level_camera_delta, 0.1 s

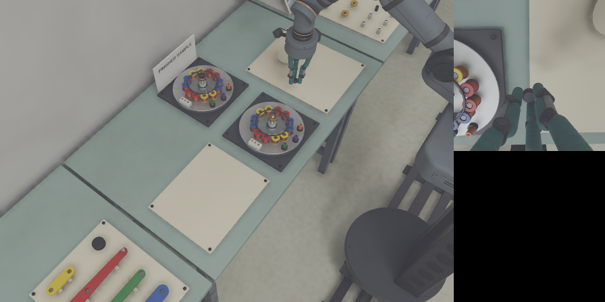R 216 1089 1008, 1 100 0, -8 0 100, 18. Base. Camera 2035, -2 84 55, 100 2 0

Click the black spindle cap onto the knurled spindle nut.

R476491456499500500491
